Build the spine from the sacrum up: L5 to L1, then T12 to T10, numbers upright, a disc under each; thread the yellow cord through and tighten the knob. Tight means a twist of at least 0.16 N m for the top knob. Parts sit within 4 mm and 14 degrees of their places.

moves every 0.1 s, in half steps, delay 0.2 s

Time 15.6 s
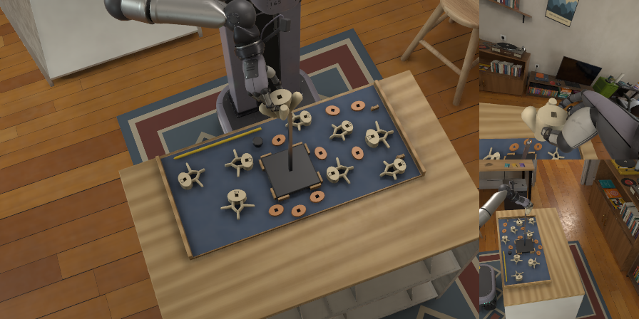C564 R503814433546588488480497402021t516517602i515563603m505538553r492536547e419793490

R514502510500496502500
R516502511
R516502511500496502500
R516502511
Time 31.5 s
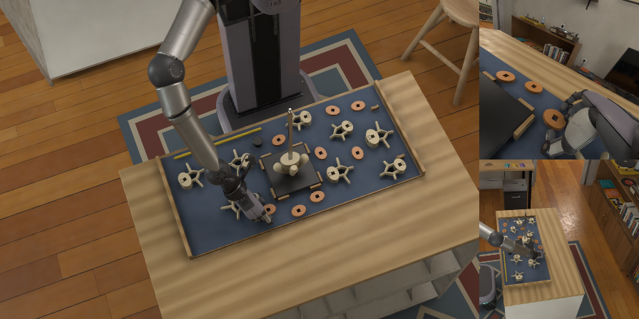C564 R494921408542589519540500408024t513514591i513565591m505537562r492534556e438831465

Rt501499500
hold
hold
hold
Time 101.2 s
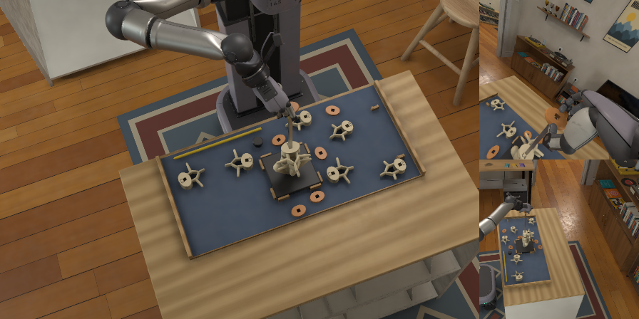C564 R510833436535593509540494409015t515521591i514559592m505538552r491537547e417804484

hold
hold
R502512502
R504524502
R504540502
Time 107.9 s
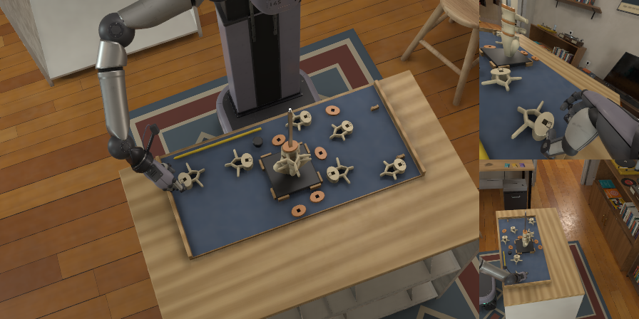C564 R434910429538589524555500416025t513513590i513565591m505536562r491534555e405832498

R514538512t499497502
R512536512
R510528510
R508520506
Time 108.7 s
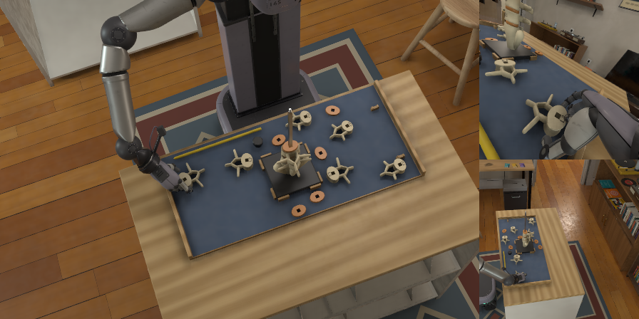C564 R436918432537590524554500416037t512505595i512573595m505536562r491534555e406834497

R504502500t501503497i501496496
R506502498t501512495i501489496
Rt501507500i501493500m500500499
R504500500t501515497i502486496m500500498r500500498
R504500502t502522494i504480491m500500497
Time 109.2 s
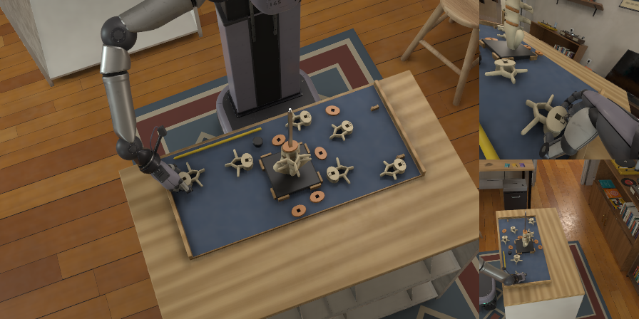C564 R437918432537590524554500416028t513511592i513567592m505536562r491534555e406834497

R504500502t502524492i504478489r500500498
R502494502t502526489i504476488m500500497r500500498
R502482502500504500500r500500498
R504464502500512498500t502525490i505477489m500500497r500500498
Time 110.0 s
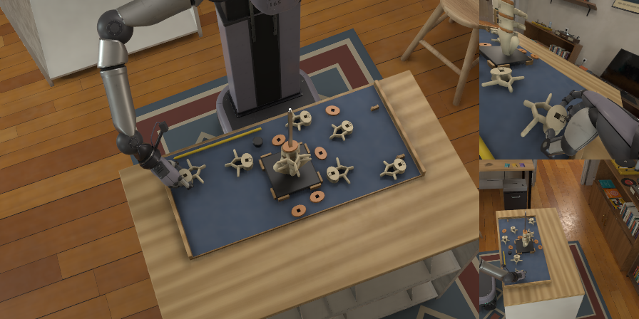C564 R438912432540589521547499412025t513514592i518566592m505536556r491534551e404831500

R528418507487564464500t502515495i500483494m500501498r500501498
R526430505489562460500r500501498
R524442505491558460500t502517495i502481493
R526448507495556462500t502519493i503479491r500501499
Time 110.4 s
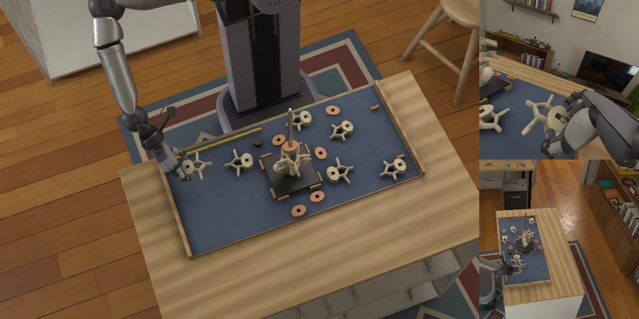C564 R443897432557582498515488402026t513514592i514566592m505537553r491535548e400821510

R528450507501556468500t502520493
R532448507507554470500t502521493i504478491
R540442505515556476500t501523491i504477489e507602590
R548432502523562485500t501523492i504477490e514604556
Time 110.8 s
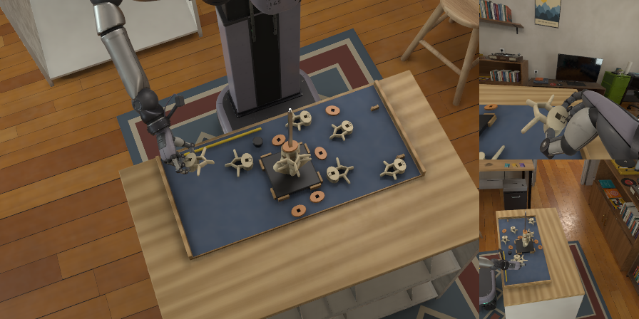C564 R446888432568569476481486403026t515513591i513566592m505537553r491536547e398824523

R554424500530566499500t501522492i504478490e512582506
R554420498534568511500t501521492i504478491
R548420498535568521500
R544422497533568527500
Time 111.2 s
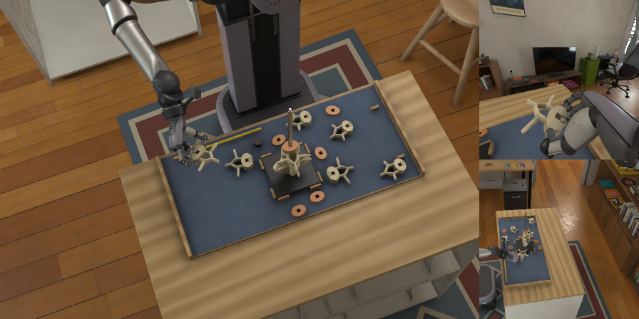C564 R453877432562569463449500414026t514514592i513566592m505537553r491536547e399839533

R546418498531570531500t500520493i503479492
R552408496527572531500
R566394496521566527500t500519493
R582382499513558520500i504480492
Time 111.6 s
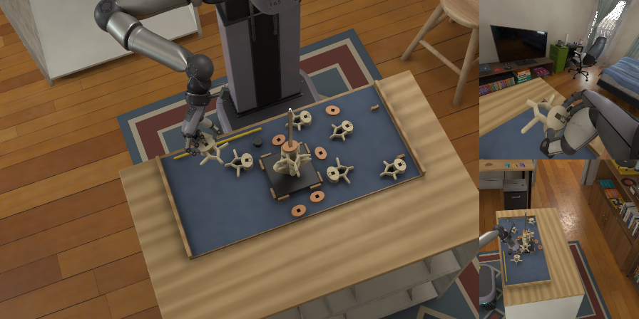C564 R459865431538583459421506439026t514514592i513566592m505537553r491536547e400834513

R600378509506540512500e614356380
R613380518502524506500e617350420
R623388530e619342458
R629396540e624334492
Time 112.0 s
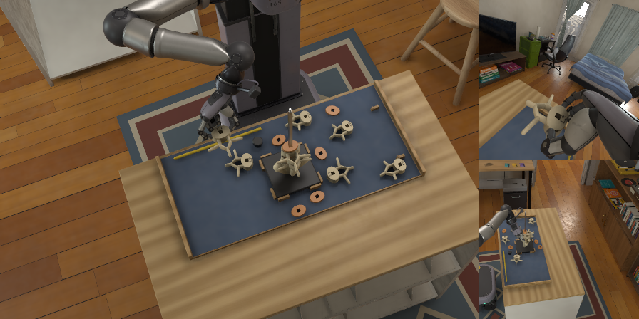C564 R471847431517589457406501465026t514514592i514566592m505537553r491536547e414812486

R631410544e630342516
R627428542e627372522
R611448532
R589468517
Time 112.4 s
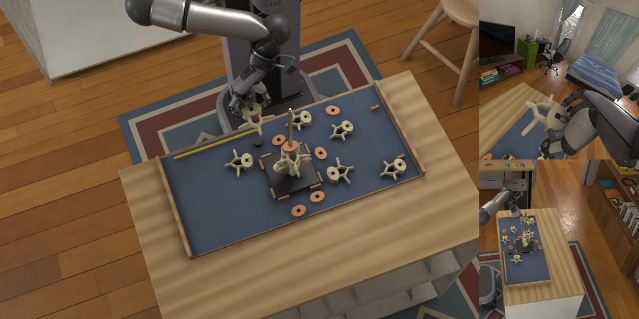C564 R491831437515589457405500468026t513514592i515566592m505537553r491536547e433787481

R562482506
R540494497
R522504497
hold
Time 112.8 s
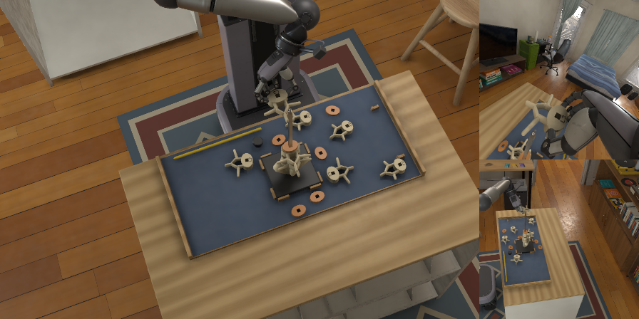C564 R505825439515589457405500468026t513514592i515566592m505537553r491536547e449776482

hold
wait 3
R502508500
R502512502
hold
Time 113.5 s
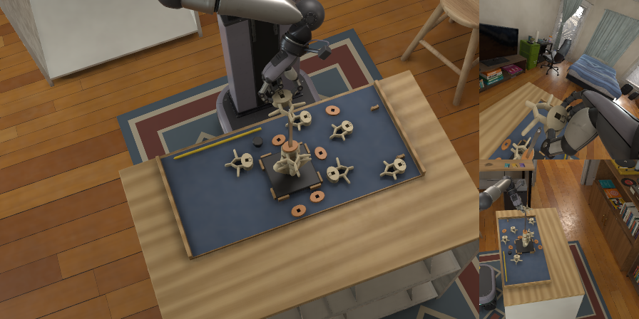C564 R507825439515589457405500468026t513514592i515566592m505537553r491536547e451775482

Rt502519494
hold
hold
R502508500
R506510498
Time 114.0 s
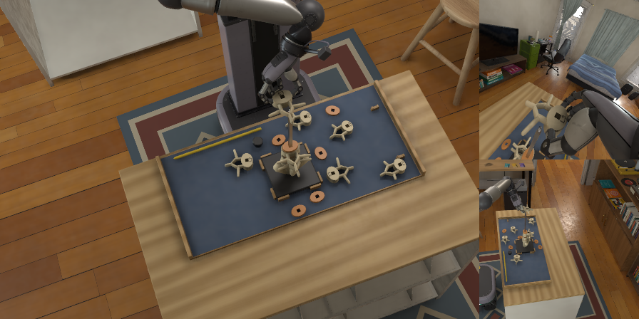C564 R507825439515589457405500468026t514514592i515566592m505537553r491536547e451775482

R510512494498500500500
R514514494t502520493i502479491
R516514495496500498500
R514510494
R514508494496502498500
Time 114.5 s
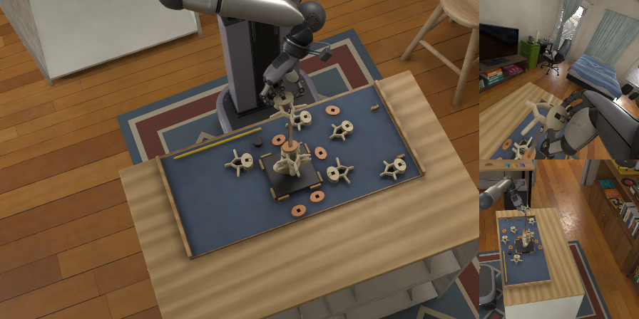C564 R508826438515589456405500468026t514514592i514566592m505537553r491536547e452776481

R514514494
R514514494496500498500
R514514494
R510516496
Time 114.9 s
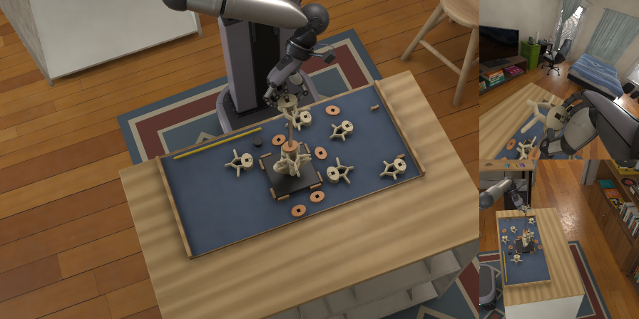C564 R510827437516588455405501468026t515513592i513566592m505537553r491536547e455776480

R506518498
R504520500
R502522502
R502522502
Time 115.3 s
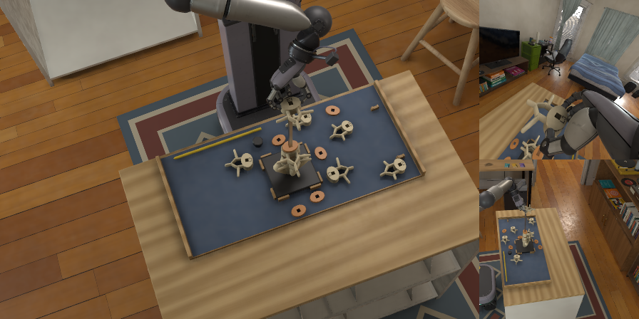C564 R511829436517587454405501468026t515513592i513566592m505537553r491536547e456776480

R502518502
hold
hold
hold
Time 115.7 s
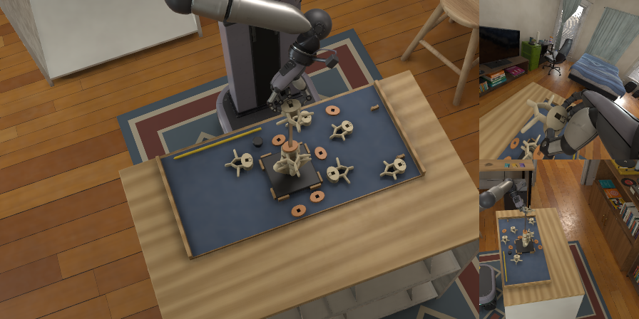C564 R511831436517587454405501468026t515513592i513566592m505537553r491536547e456777479

R502518504
R502528504
R500542502
R502554502
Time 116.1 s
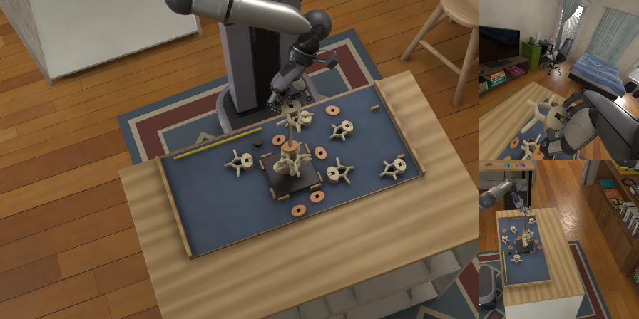C564 R511832436516587454405501468026t515514592i513566592m505537553r491536547e456777479

R502570502
R502586504
R502612502
R504632500t500520493
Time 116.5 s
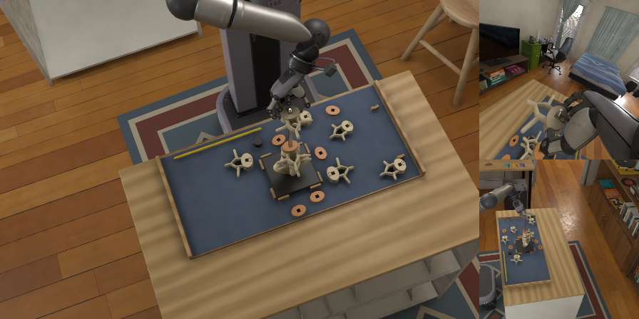C564 R511840436516587454405501468026t515514592i513566592m505537553r491536547e457779477

R502648502
R500648504
R500620504
R500586504
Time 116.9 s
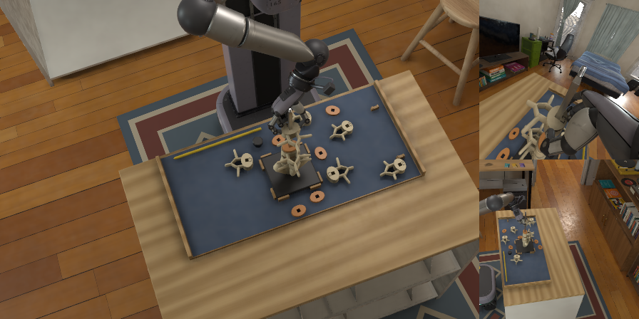C564 R511861435516587454405501468026t514514592i513566592m505537553r491536547e463785471

R500552502
R500538504e508524488
R502528502
R502520502
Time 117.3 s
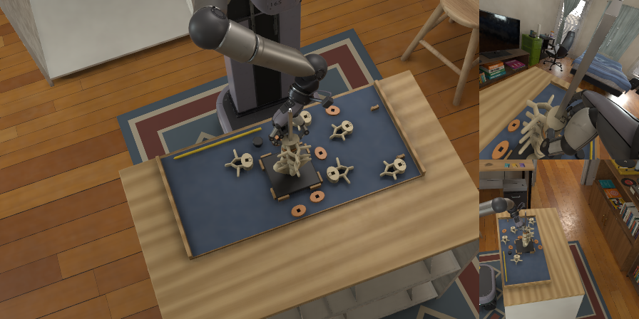C564 R511874436517587454405501468026t514514592i513566592m505537553r491536547e468792466

hold
hold
hold
Rt500511497i502488496
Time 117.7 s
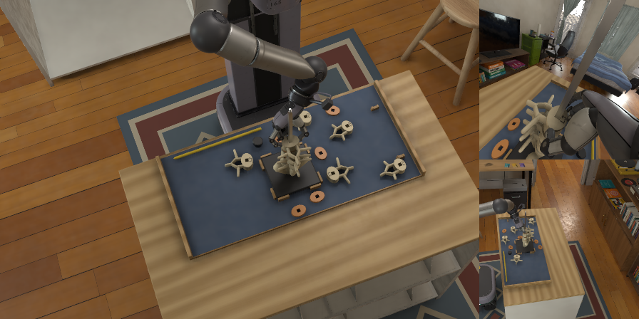C564 R511876436516587454405501468026t514514592i513566592m505537553r491536547e468794465

Rt499500500i500499500
Rt499498500i500501500
R502508502t498497500i499503500
Rt499497500i500503501
Rt500493503i500506505m500499502r500499502
Rt500494504m500500505r500498505
Rt500496503i500502503m500500505r500498505
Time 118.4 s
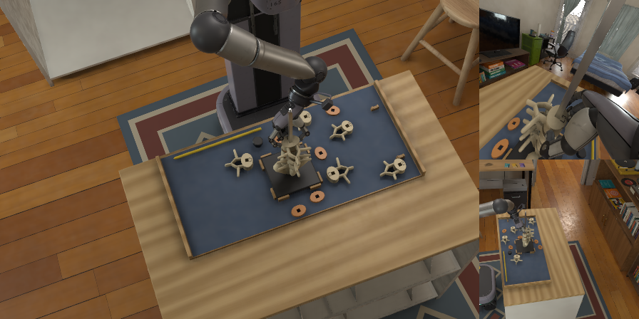C564 R511876436517587454405501468031t513510592i513570592m505537553r491536547e469795465

Rm500500505r500499505
Rm500500502r500499504
R500502506m500500503
R496492514m500500504r500500502
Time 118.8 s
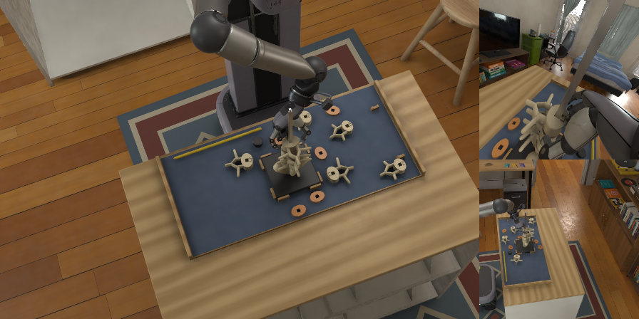C564 R511876436517587454405501468038t513505595i513574596m505537558r491534552e469794465

R495482534m500500505
R496478560504498502500m500500502
R503494582514492506500
R515522597528482513500
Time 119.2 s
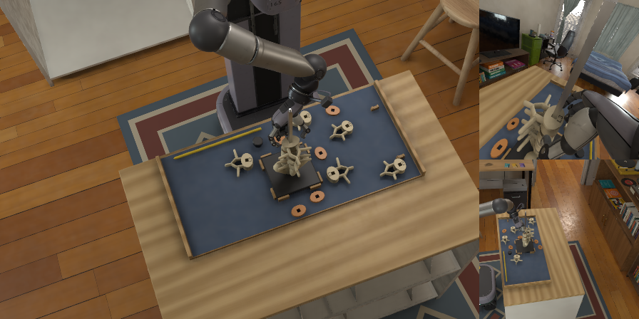C564 R511874437517587454405501468038t513505595i513573596m505537562r491534555e468793466

R527554595539474517500
R537576585549468524500
R550586562553464528500
R563590530553462532500
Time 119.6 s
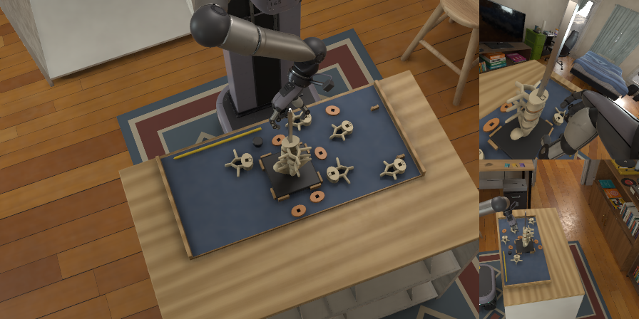C564 R512875451515593465408500461038t513505595i513573596m505537563r491534555e470792467

R576588498553462534500
R585586471551462536500
R586578453547464536500i500500499
R582568443539466533500
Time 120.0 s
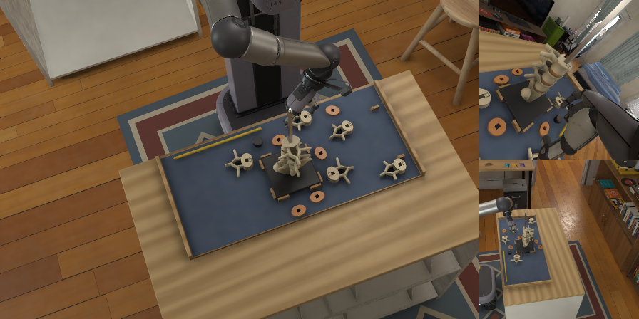C564 R520888459502600495418499443038t513505595i513573596m505537563r491534555e481801464

R570560444531472529500
R552558454523478523500
R531552467516486515500
R515542480508492508500
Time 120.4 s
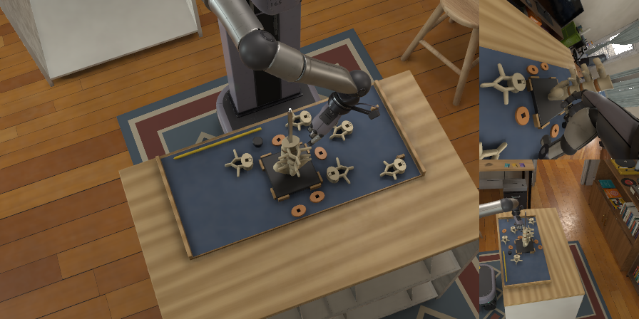C564 R533899452482597517429500429038t513505595i513573595m505537563r491534555e496814465

R504528492
hold
hold
R500508500
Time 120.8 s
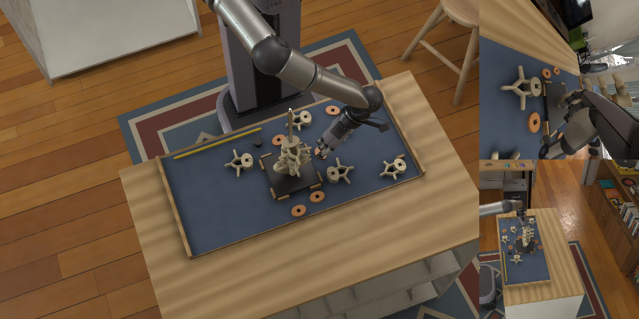C564 R536905447474594523434500425038t513505595i513573595m505537563r491534555e502822467

hold
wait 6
Rt503502501i500502501m500500501
Rt523515503i501514502m499501513r500499506
Rt542535496i504530498m498522537r499507528
